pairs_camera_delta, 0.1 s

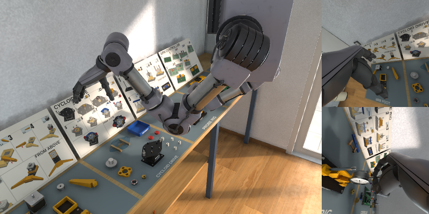R 218 -65 1541, 42 24 88, -71 -51 48, 0, tips 15 36 109, 21 53 110, 5 45 63, -12 43 55, -28 40 51. L -235 -35 946, 3 85 52, 99 3 -11, 96, tips 15 12 123, 26 -105 124, 5 -106 125, -16 -106 122, -40 -102 103. Base. Camera 911, -3 -85 -52

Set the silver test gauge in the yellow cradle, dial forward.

R: position x=-1 y=+7 z=+6 rotation rx=+0.1 ry=+2.5 rz=+1.5 thumb thumb_x=+1 thumb_y=+4 thumb_z=-2 index index_x=+0 index_y=-5 index_z=-4 middle middle_x=+0 middle_y=+0 middle_z=+0 ring ring_x=+0 ring_y=-1 ring_z=+1 little little_x=+0 little_y=+0 little_z=+0 | L: position x=+0 y=+0 z=+0 | base forward=+0 left=+0 turn_left=+0.0
